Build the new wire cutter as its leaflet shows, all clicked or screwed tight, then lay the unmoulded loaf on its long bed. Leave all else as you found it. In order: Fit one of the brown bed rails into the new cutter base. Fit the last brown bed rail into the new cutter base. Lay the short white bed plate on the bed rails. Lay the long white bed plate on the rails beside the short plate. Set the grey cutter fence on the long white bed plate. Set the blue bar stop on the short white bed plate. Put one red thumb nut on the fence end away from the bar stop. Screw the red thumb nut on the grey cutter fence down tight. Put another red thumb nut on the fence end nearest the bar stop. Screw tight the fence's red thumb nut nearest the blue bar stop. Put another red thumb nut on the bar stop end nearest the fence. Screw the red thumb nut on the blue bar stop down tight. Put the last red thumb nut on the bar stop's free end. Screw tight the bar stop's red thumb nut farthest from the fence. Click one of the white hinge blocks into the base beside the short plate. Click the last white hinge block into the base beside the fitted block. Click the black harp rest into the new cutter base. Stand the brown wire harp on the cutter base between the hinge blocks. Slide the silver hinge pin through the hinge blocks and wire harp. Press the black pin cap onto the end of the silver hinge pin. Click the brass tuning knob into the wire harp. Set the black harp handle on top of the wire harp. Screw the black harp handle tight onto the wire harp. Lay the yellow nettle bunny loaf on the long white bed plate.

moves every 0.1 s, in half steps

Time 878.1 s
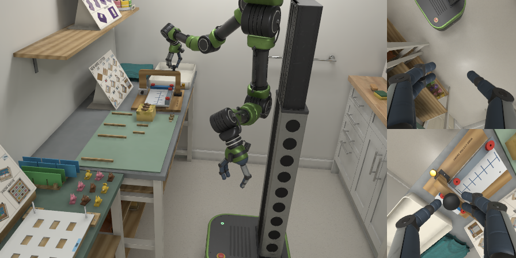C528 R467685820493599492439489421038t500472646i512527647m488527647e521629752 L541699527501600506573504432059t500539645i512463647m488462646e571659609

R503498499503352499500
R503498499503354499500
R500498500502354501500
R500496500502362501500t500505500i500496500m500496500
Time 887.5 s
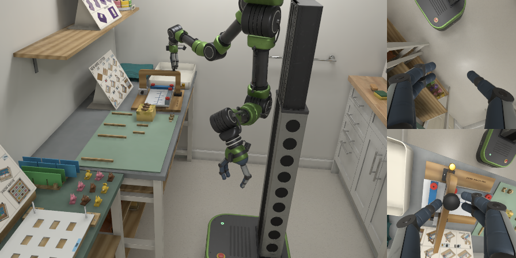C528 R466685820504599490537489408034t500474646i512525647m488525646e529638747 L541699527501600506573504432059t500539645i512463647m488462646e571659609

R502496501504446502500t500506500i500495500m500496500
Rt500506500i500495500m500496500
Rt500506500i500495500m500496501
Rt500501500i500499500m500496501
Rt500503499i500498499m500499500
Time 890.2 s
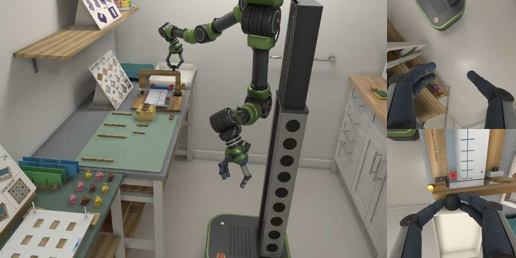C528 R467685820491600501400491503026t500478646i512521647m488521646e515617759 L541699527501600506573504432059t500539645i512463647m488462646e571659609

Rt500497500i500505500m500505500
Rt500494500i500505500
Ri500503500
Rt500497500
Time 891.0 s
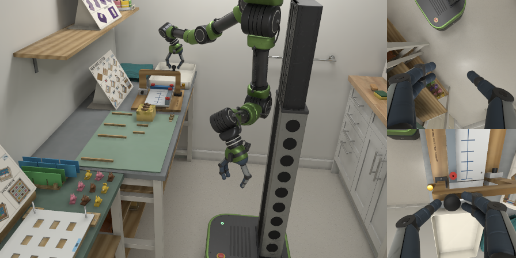C528 R467685820490600500401490496038t500472646i512527647m488526646e516619758 L541699527501600506573504432059t500539645i512463647m488462646e571659609

R500496500500374500500
R502496501500358500500
R503496499501354498500
R503496499503352499500
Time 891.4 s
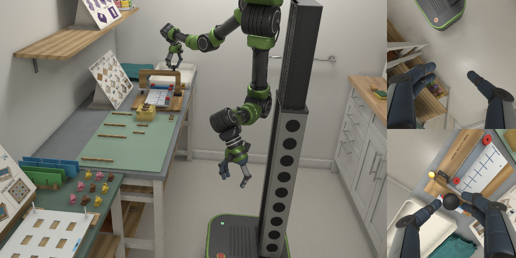C528 R467685820493599492431489428038t500472646i512527647m488526646e521629752 L541699527501600506573504432059t500539645i512463647m488462646e571659609

R501498498503352499500
R503498499503354499500
R501498498502354501500
R500498500502362501500t500505500i500496500m500497501
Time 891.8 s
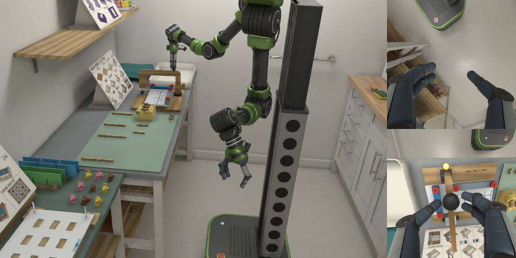C528 R466685820501599489509489401038t500472646i512527647m488526646e527637747 L541699527501600506573504432059t500539645i512463647m488462646e571659609

R502496501504400502500i500495500m500496501
R501496503t500505500i500495500m500495500
R503498499502480501500t500505500i500495500m500494500
Rt500505500i500495500m500494500
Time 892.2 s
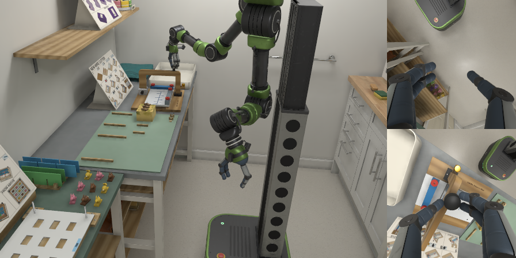C528 R466685821505600492550491414027t500478646i512522647m488522647e530639747 L541699527501600506573504432059t500539645i512463647m488462646e571659609

Rt500503500i500499500m500495500
Rt500503499i500498499m500498499
Rt500508497i500494498m500495498
Rt500512495i500490497m500491497
Rt500510497i500492498m500493498
R503496499500506500500t500509497m500492498
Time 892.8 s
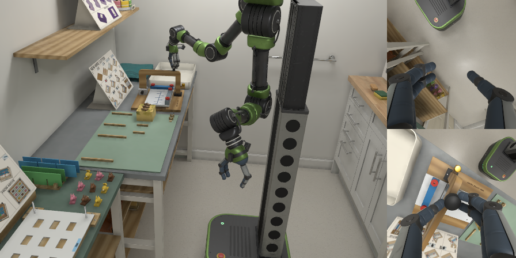C528 R466685821505600492550491414023t500480645i512521647m488519647e530639747 L541699527501600506573504432059t500539645i512463647m488462646e571659609

R504496497500534500500
R504498497500566500500
R505498498500590500500
R505498498500600500500
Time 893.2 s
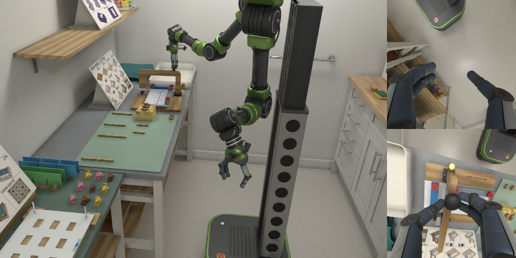C528 R467685820502599490516490402023t500480645i512520647m488519647e529638747 L541699527501600506573504432059t500539645i512463647m488462646e571659609

R505498498500604500500t500510497i500491498m500492497
R505498498502606501500m500491497
R504498497503606499500i500491497
R504498497501606498500t500511496
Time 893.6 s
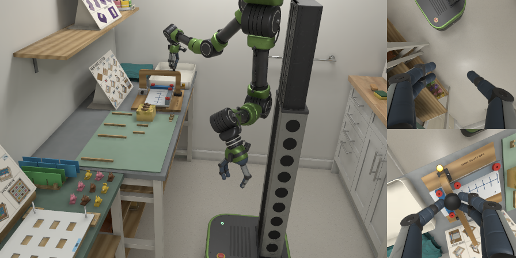C528 R467685820496600491457490410023t500480645i512520647m488519647e524634749 L541699527501600506573504432059t500539645i512463647m488462646e571659609

R504498497500604500500
R504498497500604500500
R502498496500604500500t500512496i500490497m500490497
R502498496500606500500
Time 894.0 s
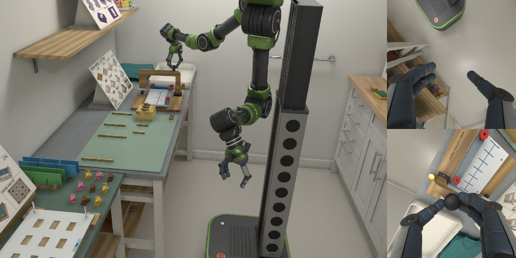C528 R467685820491600495413490451022t500480645i512520647m488519647e519627753 L541699527501600506573504432059t500539645i512463647m488462646e571659609

R502498496500606500500
R502498496500600500500t500510497i500492498m500492498
R502498496500570500500t500503499i500497499m500497499
R502498496500538500500t500499500i500501500m500501500
